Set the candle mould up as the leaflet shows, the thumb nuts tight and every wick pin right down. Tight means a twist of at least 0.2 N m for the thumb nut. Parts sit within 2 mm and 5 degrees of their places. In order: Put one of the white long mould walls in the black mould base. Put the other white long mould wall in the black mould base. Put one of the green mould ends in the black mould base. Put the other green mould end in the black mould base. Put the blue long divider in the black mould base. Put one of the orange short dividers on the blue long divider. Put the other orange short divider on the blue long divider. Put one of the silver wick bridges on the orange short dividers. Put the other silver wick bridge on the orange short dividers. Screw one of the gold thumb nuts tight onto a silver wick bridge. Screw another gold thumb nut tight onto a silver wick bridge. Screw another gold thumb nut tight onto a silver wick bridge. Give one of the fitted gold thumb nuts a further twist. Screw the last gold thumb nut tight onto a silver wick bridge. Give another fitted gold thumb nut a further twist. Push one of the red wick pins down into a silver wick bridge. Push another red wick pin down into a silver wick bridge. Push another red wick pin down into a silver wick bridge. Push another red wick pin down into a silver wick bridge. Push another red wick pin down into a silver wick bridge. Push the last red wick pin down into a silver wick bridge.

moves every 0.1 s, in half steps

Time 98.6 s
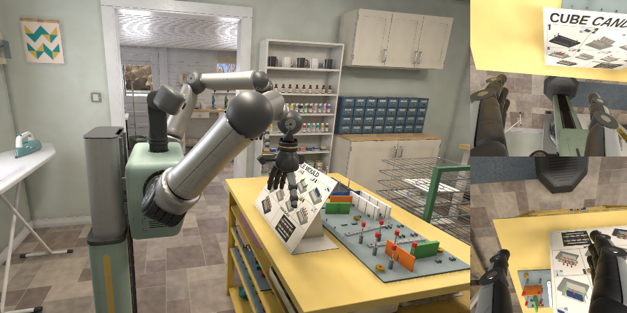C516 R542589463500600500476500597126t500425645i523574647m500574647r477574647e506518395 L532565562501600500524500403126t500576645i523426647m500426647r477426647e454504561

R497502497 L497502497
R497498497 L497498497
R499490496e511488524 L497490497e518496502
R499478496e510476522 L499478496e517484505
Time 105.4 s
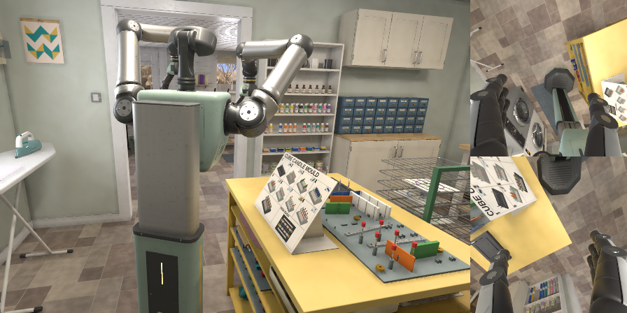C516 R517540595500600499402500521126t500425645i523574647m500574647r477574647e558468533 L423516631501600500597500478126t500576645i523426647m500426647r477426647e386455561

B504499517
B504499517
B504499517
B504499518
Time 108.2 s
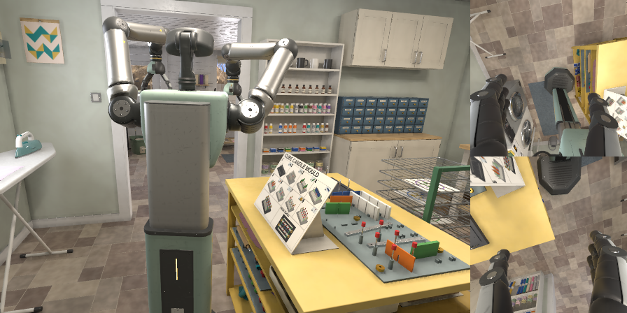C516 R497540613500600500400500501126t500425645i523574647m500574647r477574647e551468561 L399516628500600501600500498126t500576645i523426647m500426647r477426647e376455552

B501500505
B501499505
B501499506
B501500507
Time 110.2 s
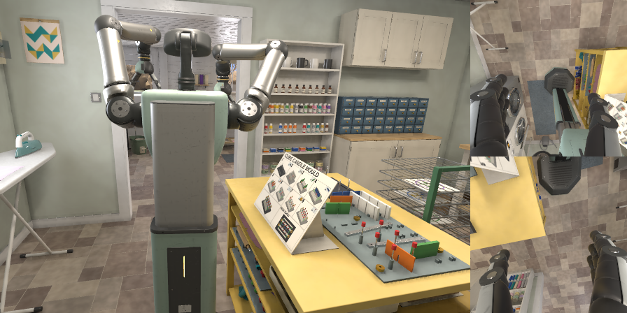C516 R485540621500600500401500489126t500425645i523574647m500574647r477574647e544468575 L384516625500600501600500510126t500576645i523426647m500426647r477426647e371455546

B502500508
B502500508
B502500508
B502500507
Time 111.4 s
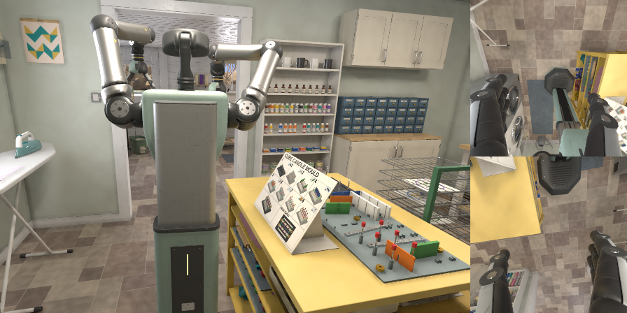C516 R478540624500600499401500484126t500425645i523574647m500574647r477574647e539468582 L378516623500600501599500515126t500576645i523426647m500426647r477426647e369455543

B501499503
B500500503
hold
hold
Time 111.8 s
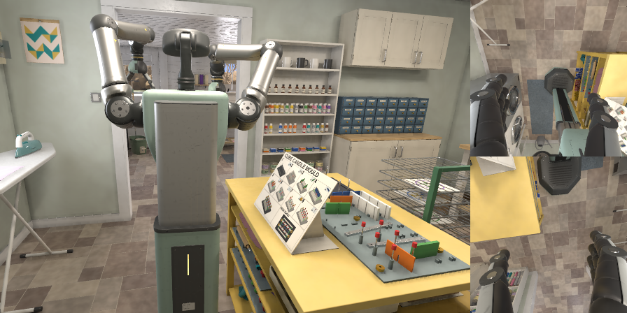C516 R477540625500600500401500483126t500425645i523574647m500574647r477574647e539468583 L377516622500600501599500516126t500576645i523426647m500426647r477426647e369455543

B500500501
B501500504
B503499514
B506499524
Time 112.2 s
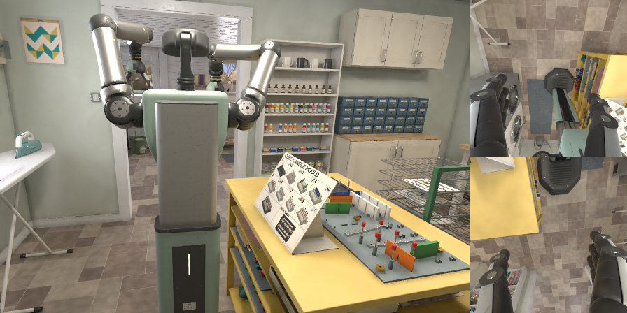C516 R474540626500600500402500480126t500425645i523574647m500574647r477574647e537468585 L374516620500600501598500519126t500576645i523426647m500426647r477426647e368455542

B506499524
hold
hold
hold
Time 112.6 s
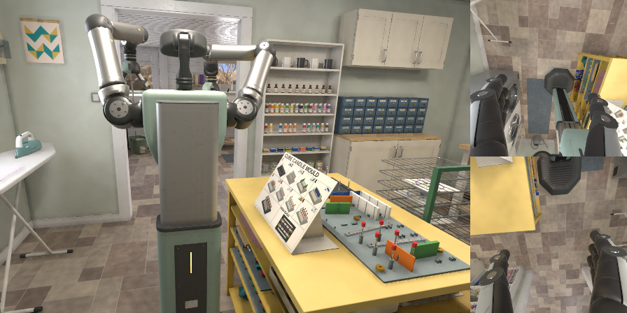C516 R469540628500600499403500477126t500425645i523574647m500574647r477574647e534468590 L370517620500600501598499522126t500576645i523426647m500426647r477426647e366455540

hold
hold
hold
R496506501 L496506499
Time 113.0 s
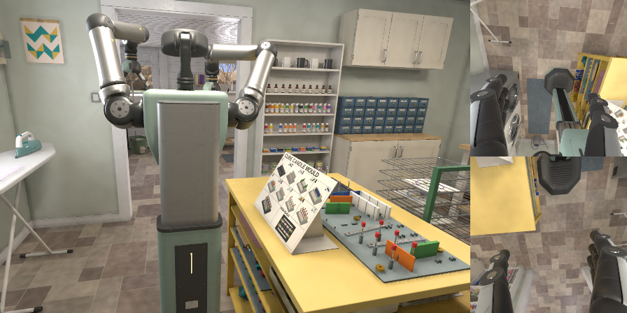C516 R470540628500600500403500477126t500425645i523574647m500574647r477574647e534468590 L370516619500600501598500522126t500576645i523426647m500426647r477426647e367455540

R501524504500508500500t500503500i500496500m500496500r500496500e506510511
R507546508500516500500t500507500i500493500m500493500r500493500e510512509
R514570516500522500500t500510500i500490500m500490500r500490500e509516514
R517590524500528500500t500511500i500490500m500490500r500490500e511532530
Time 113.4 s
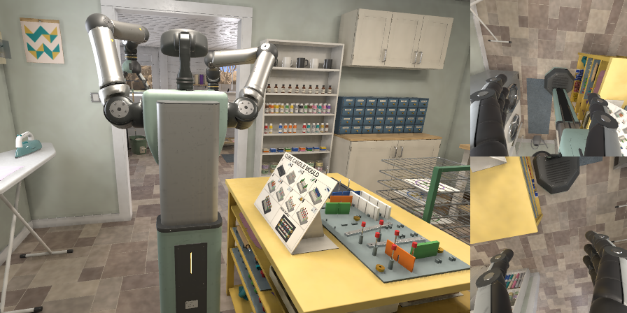C516 R473552631501600499400500490115t500432645i523565647m500565647r477565647e535470591 L371516619500600501598500522126t500576645i523426647m500426647r477426647e367455540

R517600530503532501500t500509500i500489500m500489500r500489500e515548546
R517604530503534501500t500507500i500489500m500489500r500489500e515558552
R517604530500534500500t500506499i500489499m500489499r500489499e514568557
R519604529500534500500t500506499i500489499m500489499r500489499
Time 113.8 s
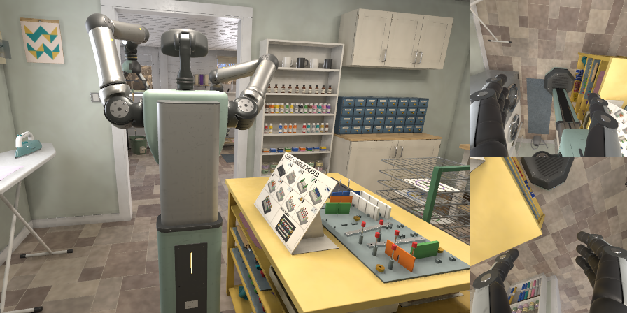C516 R477574639501600499401501515093t500441645i523552647m500552647r477552647e538480600 L370516619500600501598500522126t500576645i523426647m500426647r477426647e367455540

R518600527503532501500t500507500i500489500m500489500r500489500
R520604527503534501500t500508499i500489500m500489500r500489500 L497500492
R520602527502534499500t500509499i500488500m500488500r500488500
R524602530500534500500t500510500i500488500m500488500r500488500e509584542
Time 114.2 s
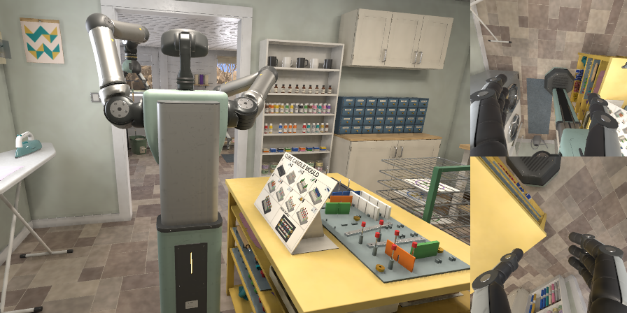C516 R482597646501600499408501540072t500449645i523539646m500539646r477539646e540494609 L371516619500600501598500522126t500576645i523426647m500426647r477426647e367455540

R538596529500536500500t500510500i500488500m500488500r500488500e524584530
R558588526502536499500t500510500i500488500m500488500r500488500e535576515
R580574520503538501500t500510500i500488500m500488500r500488500e555576499
R595564516503540501500t500510500i500495500m500495500r500495500e564576489
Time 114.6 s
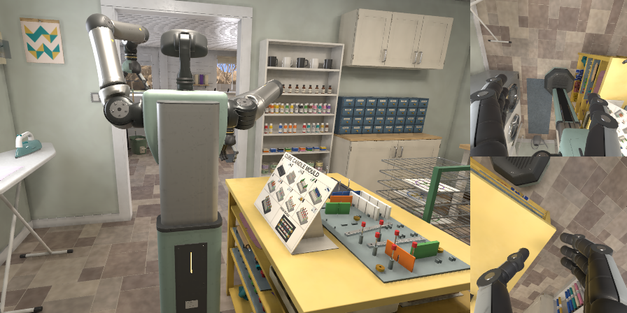C516 R496615652500600499423500564048t500460645i523525647m500525647r477525647e548510612 L370516619500600501598500522126t500576645i523426647m500426647r477426647e367456540

R607554512502538499500t500511500i500495500m500495500r500495500e563558479
R610546509502536499500t500512500e556542473
R613538501502538499500t500512500e560550465
R617534494500540500500t500503500i500498500m500498500r500498500
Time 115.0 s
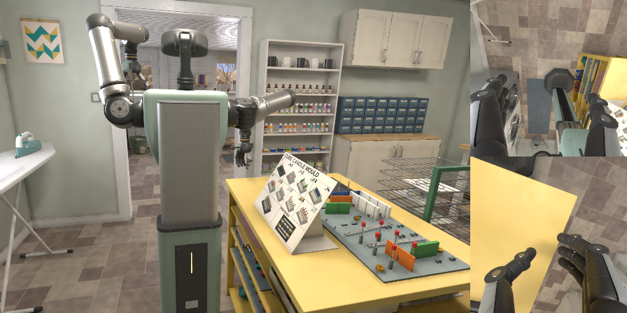C516 R520625654500600500444500583033t500472645i523522646m500522646r477522646e563520604 L370516619500600501598500522126t500576645i523426647m500426647r477426647e366455539

R619528482500540500500t500510497i500494498m500494498r500494498
R620522473502540499500t500502500i500499500m500499500r500499500
R617516464501538497500t500502500
R615512458499538498500t500508498i500497500m500497500r500497500
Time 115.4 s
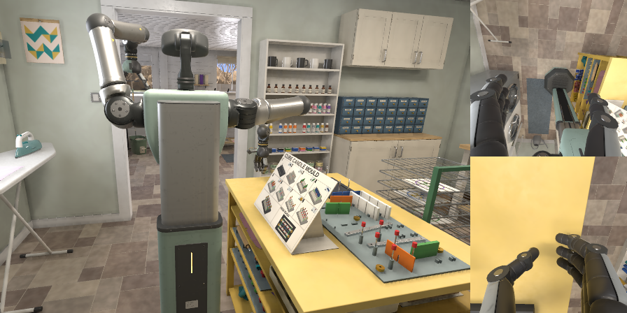C516 R546629648500600500471500596028t500475644i523520646m500520646r477520646e578527590 L371516619500600501598500522126t500576645i523426647m500426647r477426647e366455540

R611506453500538500500t500500501i500502501m500502501r500502501
R611504447500538500500t500500501
R611500442501538497500t500498501
R610498439499538498500
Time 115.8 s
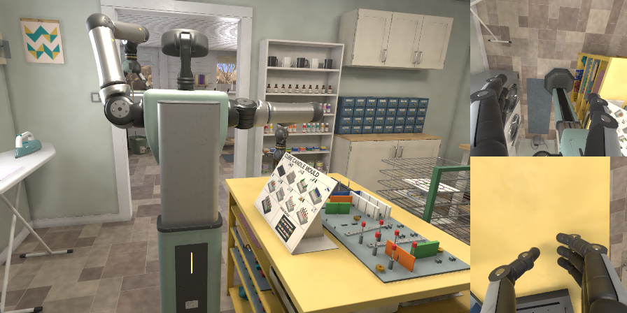C516 R571630637500600500500500600027t500477645i523521647m500521647r477521647e589533571 L370516619500600501598500522126t500576645i523426647m500426647r477426647e366455540

R605496432499538498500i500501500m500501500r500501500
R598492430500538500500
R598488424500538500500e517510441
R595484421500538500500e511494443
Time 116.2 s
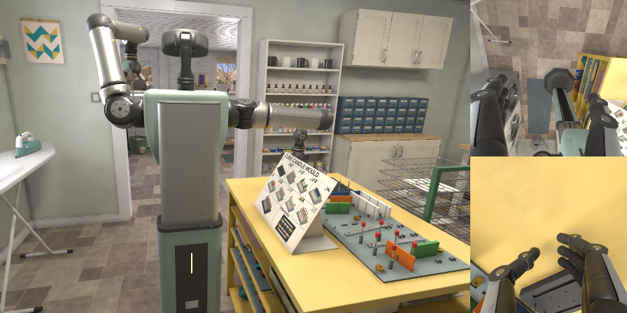C516 R593628622499600500528500596028t500477645i523522647m500522647r477522647e594539552 L371516619500600501598500522126t500576645i523426647m500426647r477426647e366456540

R590482414499538498500e509478448
R584482414499538498500e504466454 Le523504528
R582482409499538498500e501454455
R576484404500536500500e498448458
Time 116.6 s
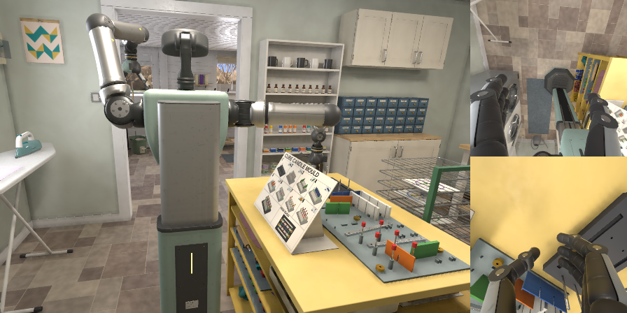C516 R612624604500600500554500584028t500477645i523522647m500522647r477522647e595532535 L370516619500600501598500522126t500576645i523426647m500426647r477426647e366456540

R574484400500538500500e495442468
R572484395500538500500e492442471
R568484394502538499500e491462469
R563488394501538497500e492488467
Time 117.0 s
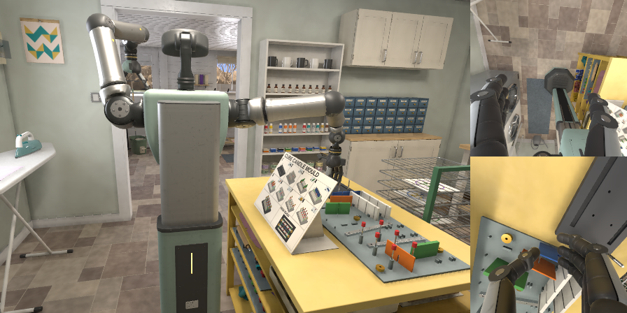C516 R627621582500600500575500566028t500477645i523522647m500522647r477522647e592519522 L370516619500600501598500522126t500576645i523426647m500426647r477426647e366456540

R565490398499536498500e496502476
R566490406500534500500
R558490426500530500500
R552492443500524500500
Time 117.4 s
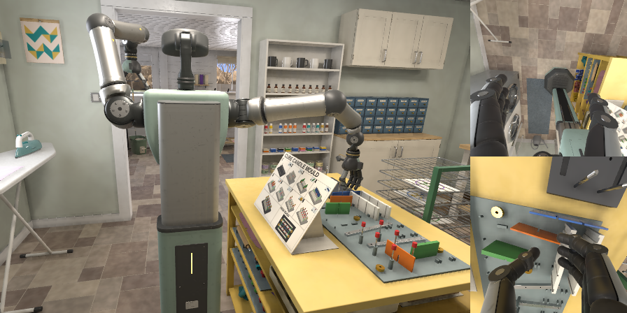C516 R641619565500600501589500546028t500477645i523522647m500522647r477522647e590518514 L371516619500600501598500522126t500576645i523426647m500426647r477426647e366456540

R549494452499520498500
R550494456499520498500
R550494456500520500500
R549494459500520500500
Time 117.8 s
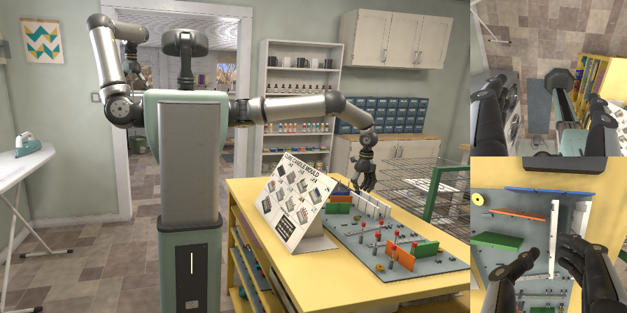C516 R652618556500600501595500532028t500477645i523522647m500522647r477522647e591519516 L370516619500600501598500522126t500576645i523426647m500426647r477426647e366456540

R541494466499516498500
R529496475499512498500
R514496486
R502498495500502500500
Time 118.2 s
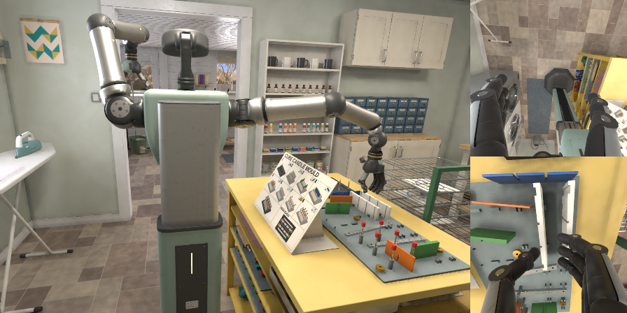C516 R658617552500600500597500525028t500477645i523522647m500522647r477522647e592520520 L371516619500600501598500522126t500576645i523426647m500426647r477426647e366456540

hold
hold
hold
R487516500
R481534505501502502500
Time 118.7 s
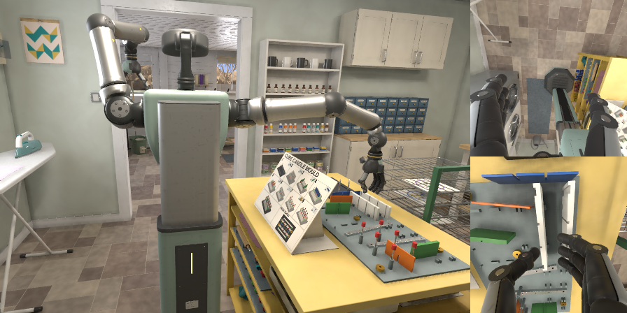C516 R658619552500600500597500525028t500477645i523522647m500522647r477522647e592521520 L370516619500600501598500522126t500576645i523426647m500426647r477426647e366456540

R479550506
R483556506502502499500
R488552502
R493540498
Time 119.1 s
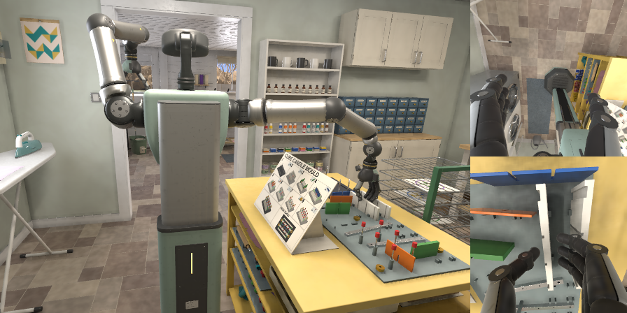C516 R655630554500600501597500523028t500477645i523522647m500522647r477522647e593526520 L371516619500600501598500522126t500576645i523426647m500426647r477426647e366456540

R496530495
R494520496
R495510498
hold
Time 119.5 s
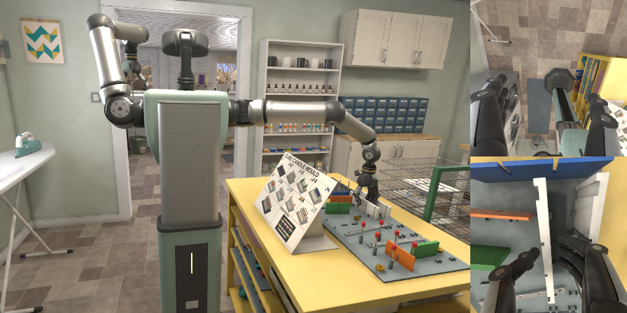C516 R655635554500600501597500524028t500477645i523522647m500522647r477522647e593528520 L370516619500600501598500522126t500576645i523426647m500426647r477426647e366456540

hold
R496500495
Rt500501501i500498500m500498500r500498500
Rt500504501i500494500m500494500r500494500
Rt500505500
Rt500506500i500494500m500494500r500494500
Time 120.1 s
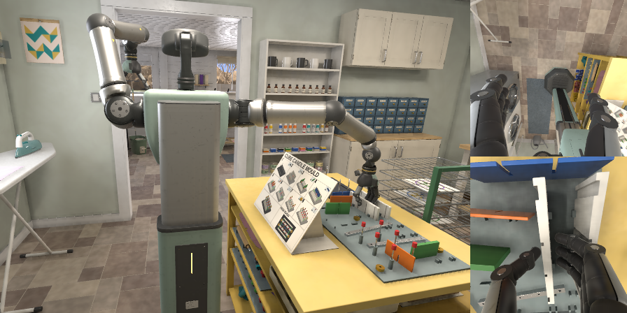C516 R655635554500600501597500524021t500479645i523518647m500518647r477518647e593528520 L370516619500600501598500522126t500576645i523426647m500426647r477426647e366456540

Rt500506500i500494500m500494500r500494500
Rt500506500i500494500m500494500r500494500
Rt500506500i500494500m500494500r500494500
Rt500506500i500494500m500494500r500494500
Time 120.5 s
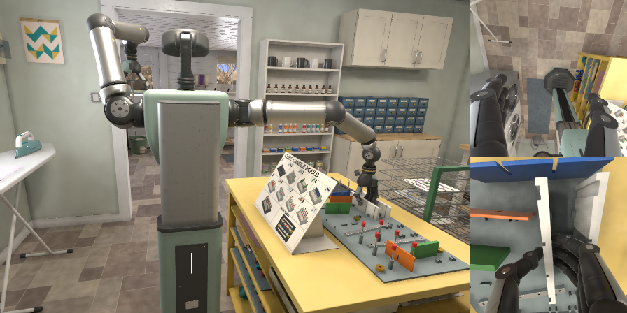C516 R655635554500600501597500524010t500485646i523512647m500512647r477512647e593528520 L370516619500600501598500522126t500576645i523426647m500426647r477426647e366456540

Rt500502499i500498499m500499499r500499499
Rt500506497i500497498m500497498r500497498
Rt500510495i500496497m500496497r500496497
Rt500513495i500494498m500494498r500494498
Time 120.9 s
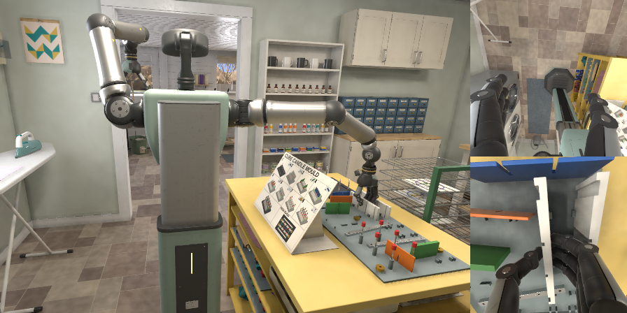C516 R655635554500600501597500523008t500485645i523511647m500511647r477511647e593528520 L371516619500600501598500522126t500576645i523426647m500426647r477426647e366456540

Rt500512495i500494498
Rm500494498
R495496498
R495484498
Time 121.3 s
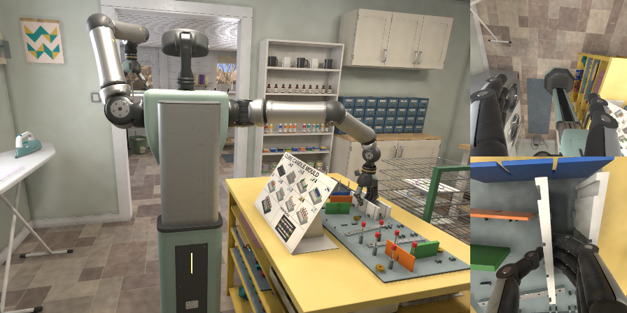C516 R655635554500600501597500524007t500486645i523511647m500511647r477511647e593528520 L370516619500600501598500522126t500576645i523426647m500426647r477426647e366456540

R497468497
R496452495
R494442496
R495446498
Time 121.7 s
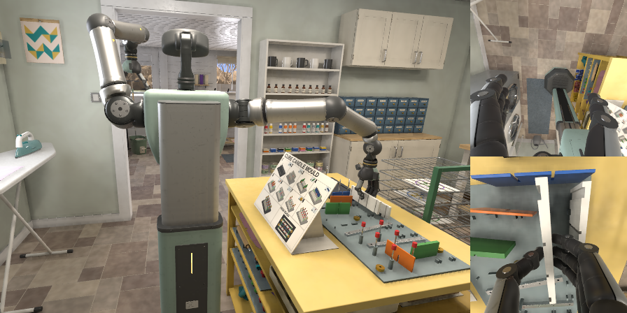C516 R655625554500600501597500524007t500486645i523511647m500511647r477511647e592523518 L371516619500600501598500522126t500576645i523426647m500426647r477426647e366456540

R495460498
R495480498
hold
hold
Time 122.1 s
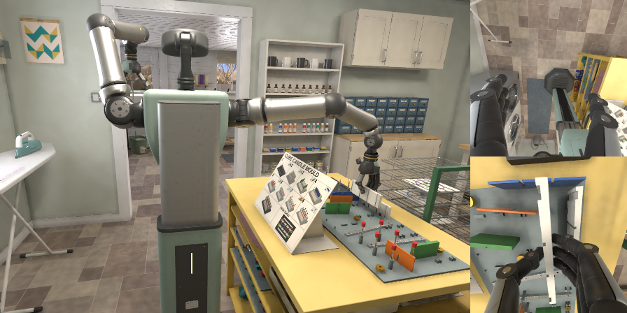C516 R655620554500600501597500524007t500486645i523511647m500511647r477511647e592521517 L370516619500600501598500522126t500576645i523426647m500426647r477426647e366456540

hold
hold
hold
R494498496
R494498494
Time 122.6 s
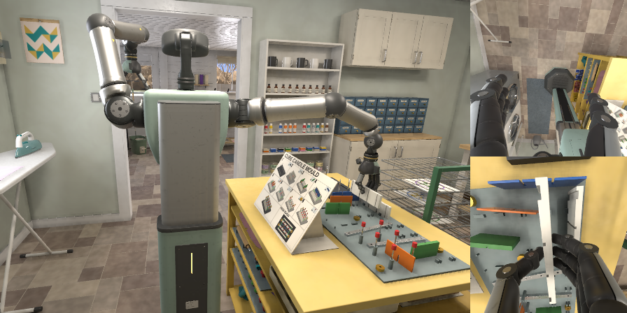C516 R654620554500600501597500524007t500486645i523511647m500511647r477511647e592521517 L370516619500600501598500522126t500576645i523426647m500426647r477426647e366456540

R494500494
hold
hold
R497494497
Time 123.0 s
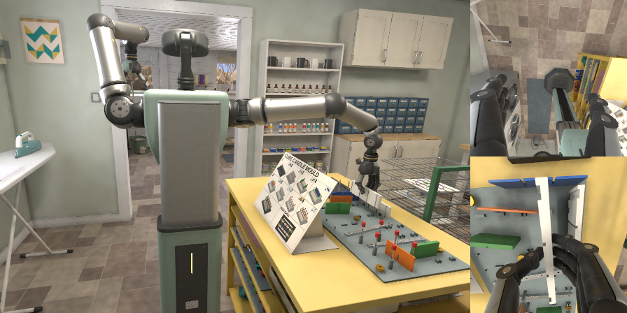C516 R654620553500600501597500524007t500486645i523511647m500511647r477511647e591521517 L371516619500600501598500522126t500576645i523426647m500426647r477426647e366456540

R496476499500498500500
R492456503500492500500
R490446512500480500500
R485446524502466499500
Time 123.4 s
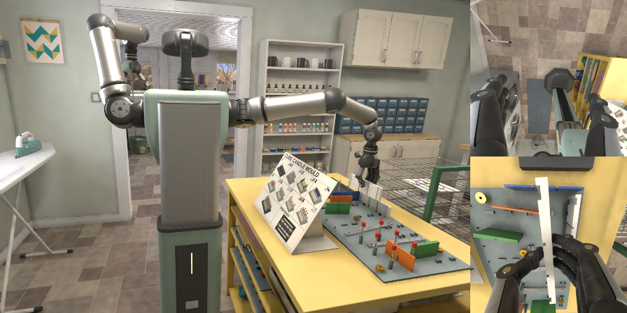C516 R653610556500600501594500534007t500486645i523511647m500511647r477511647e590516516 L370516619500600501598500522126t500576645i523426647m500426647r477426647e366456540

R478458540501444497500e502466542
R472474553501428496500e503464548
R469488562501418496500
R470496564501412496500
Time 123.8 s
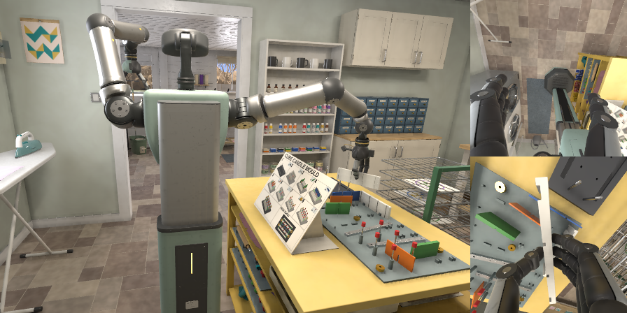C516 R648605568503600502563497578007t500486645i523511647m500511647r477511647e589507519 L370516619500600501598500522126t500576645i523426647m500426647r477426647e366456540

R469500567498410494500
R467500567498408494500
R467498567497408492500
R469498567497408492500
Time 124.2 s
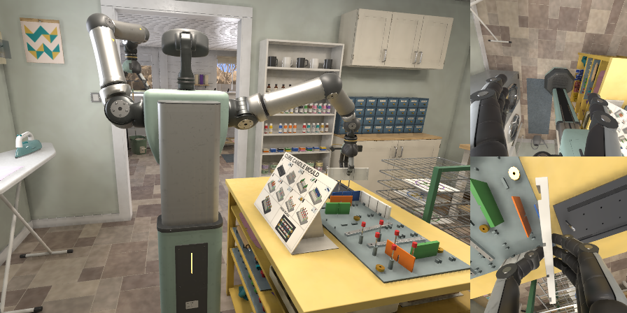C516 R642606583506600503498497600007t500486645i523511647m500511647r477511647e589503526 L371516619500600501598500522126t500576645i523426647m500426647r477426647e366456540

R469498567497410492500
R469498567497410492500
R468498565495410491500
R468500565495410491500
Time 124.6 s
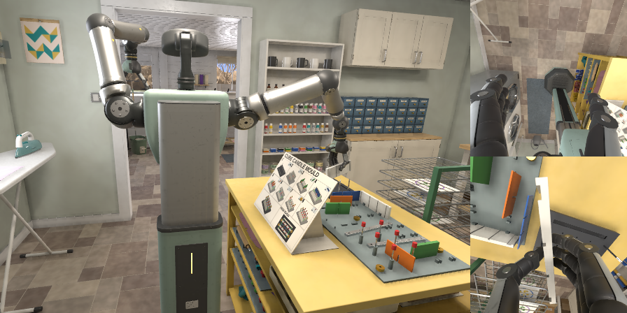C516 R636606598509599505436502577007t500486645i523511647m500511647r477511647e588500535 L371516619500600501598500522126t500576645i523426647m500426647r477426647e366456540

R469500567492410490500
R469498567492410490500
R468498565492410490500
R469502562492414490500
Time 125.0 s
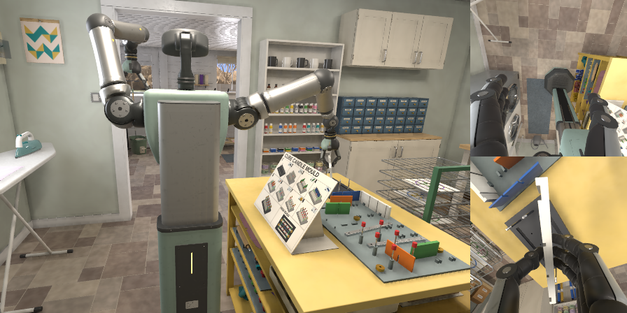C516 R630606613513599506403511520007t500486645i523511647m500511647r477511647e587498545 L370516619500600501598500522126t500576645i523426647m500426647r477426647e366456540

R474520552492426490500
R480540539493444492500
R487548522496464495500
R491550510499478498500
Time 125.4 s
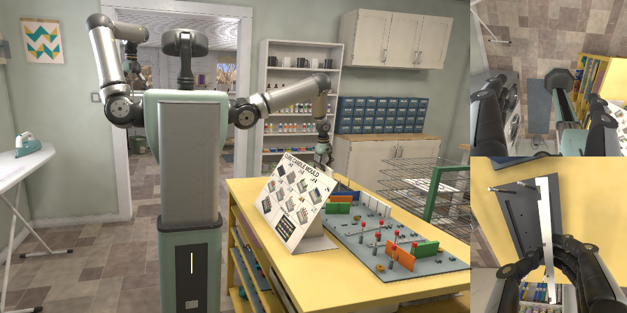C516 R626615621515599507403515482007t500486645i523511647m500511647r477511647e588502554 L370516619500600501598500522126t500576645i523426647m500426647r477426647e366455540

R495550504501490497500
R496550499501494497500t500510496r500493497
R495542498
R497532497
